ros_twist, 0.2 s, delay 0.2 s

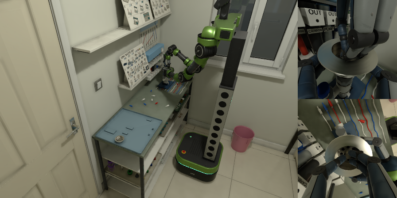R 590 -325 1030, 0 0 -100, -92 39 0, 5, tips 0 -12 146, 12 10 147, -12 11 146. L 585 -323 999, 62 -74 -26, -76 -65 0, 68, tips 0 42 145, 12 -44 146, -12 -43 146. Base. Camera -169 1647 1980, 37 -74 -56, -89 -45 0

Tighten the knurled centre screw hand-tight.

right_twist: {linear: {x: -0.004, y: 0.001, z: 0.001}, angular: {x: 0.00, y: 0.00, z: 0.00}}
right_gripper: {position: 0.008}
right_thumb: {thumb_x: 0.000, thumb_y: 0.000, thumb_z: 0.000}
right_index: {index_x: 0.000, index_y: 0.000, index_z: 0.000}
right_middle: {middle_x: 0.000, middle_y: 0.000, middle_z: 0.000}
left_twist: {linear: {x: 0.000, y: 0.000, z: 0.000}, angular: {x: 0.00, y: 0.00, z: 0.00}}
left_gripper: {position: 0.054}
left_thumb: {thumb_x: 0.000, thumb_y: 0.000, thumb_z: 0.000}
left_index: {index_x: 0.000, index_y: 0.000, index_z: 0.000}
left_middle: {middle_x: 0.000, middle_y: 0.000, middle_z: 0.000}
cmd_vel: {linear: {x: 0.000, y: 0.000}, angular: {z: 0.00}}
